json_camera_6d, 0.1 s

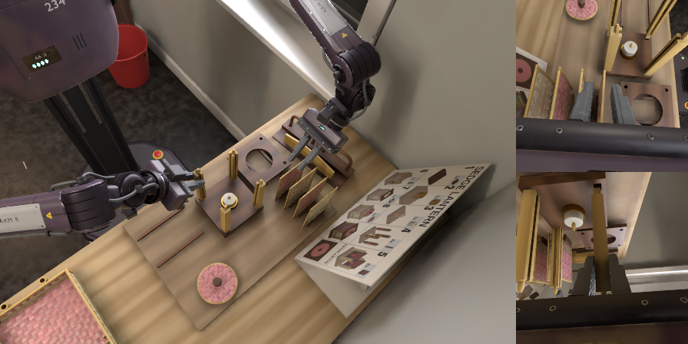R -148 19 857, 50 -8 86, -64 -70 31, 17. L 96 -26 875, -56 72 42, -65 -69 31, 22. Base. Camera 943, 7 -46 -89
{"right": {"position": [-0.148, 0.019, 0.857], "rotation": [-0.583, 0.706, 0.402, -0.640, -0.704, 0.308], "gripper": 0.017}, "left": {"position": [0.096, -0.026, 0.875], "rotation": [-0.509, 0.101, -0.855, -0.655, -0.690, 0.309], "gripper": 0.022}, "base": [0.000, 0.000, 0.000]}

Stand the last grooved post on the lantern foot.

{"right": {"position": [-0.148, 0.021, 0.861], "rotation": [-0.583, 0.707, 0.401, -0.640, -0.703, 0.309], "gripper": 0.000}, "left": {"position": [0.096, -0.026, 0.875], "rotation": [-0.509, 0.101, -0.855, -0.655, -0.690, 0.308], "gripper": 0.022}, "base": [0.000, 0.000, 0.000]}
